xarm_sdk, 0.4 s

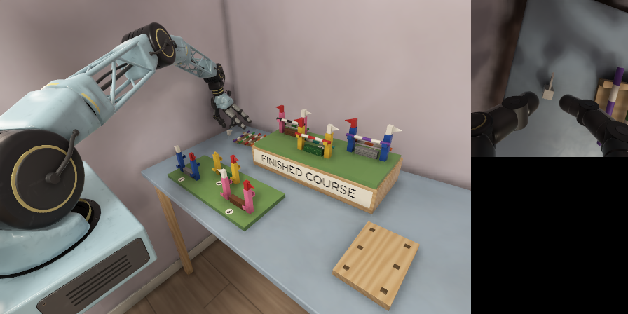R 872 501 65, 14 -1 -99, 23 -97 4, 24, tips 0 -25 176, 30 124 157, 0 22 178, -30 125 157. Base. Camera 114 -432 544, 56 66 -50, 72 -69 -12
arm.set_servo_cartesian([871.8, 500.7, 65.0, 177.5, -7.9, 13.8])
arm.set_gripper_position(131)
arm.move_thumb(0.0, -24.8, 176.2)
arm.move_index(30.3, 124.3, 156.9)
arm.move_middle(0.0, 22.0, 177.7)
arm.move_ring(-30.3, 124.7, 157.1)
base.move(0.0, 0.0, 0.0)

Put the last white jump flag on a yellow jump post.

arm.set_servo_cartesian([873.1, 500.8, 34.9, 177.5, -7.9, 13.0])
arm.set_gripper_position(111)
arm.move_thumb(0.0, -20.3, 176.2)
arm.move_index(30.3, 124.2, 157.1)
arm.move_middle(0.0, 20.0, 178.2)
arm.move_ring(-30.3, 124.9, 156.9)
